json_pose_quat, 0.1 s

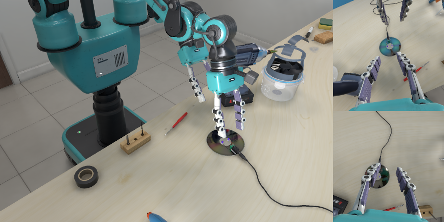R 776 -61 879, 36 -9 -93, -26 -97 -1, 50. L 634 18 877, 69 -16 -71, -23 -97 0, 50. Camera 1046 -560 1378, -56 53 -64, 69 72 0
{"right": {"position": [0.776, -0.061, 0.879], "rotation": [0.021, 0.973, -0.127, 0.189], "gripper": 0.050}, "left": {"position": [0.634, 0.018, 0.877], "rotation": [0.042, 0.917, -0.107, 0.381], "gripper": 0.050}}

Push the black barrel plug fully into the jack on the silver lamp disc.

{"right": {"position": [0.767, -0.071, 0.894], "rotation": [0.022, 0.974, -0.127, 0.189]}, "left": {"position": [0.616, 0.023, 0.889], "rotation": [0.043, 0.918, -0.107, 0.380]}}
